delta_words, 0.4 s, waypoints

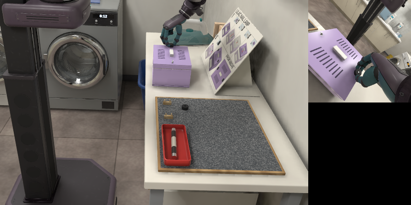R 108 561 1516, 0 100 0, -97 0 -25, 17, tips 11 30 124, 24 61 125, 5 63 125, -10 41 58, -21 40 53. Base. Camera 685, 3 50 86, 100 -5 0

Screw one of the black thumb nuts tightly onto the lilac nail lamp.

R away 1 tipaway 0 open 2t500498500i500502500m500502500r500501499l500500500 B500500500
